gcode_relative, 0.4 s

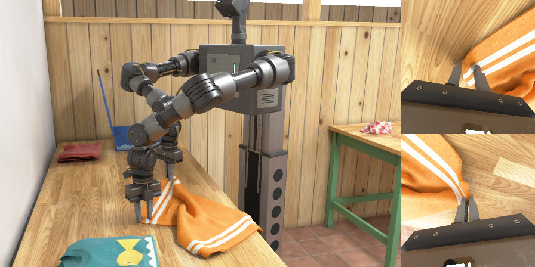R 398 7 67, 0 0 -100, 17 -99 0, 5. L 594 168 16, 0 0 -100, -100 3 0, 29. Base. Camera 1099 1218 590, -56 -79 -24, -82 57 0

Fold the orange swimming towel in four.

T1 G91 G1 X0.0 Y0.0 Z0.0 A0.0 B0.0 C0.0 S2.9
T2 G91 G1 X-4.9 Y-0.4 Z-0.2 A0.0 B-0.1 C0.3 S9.9
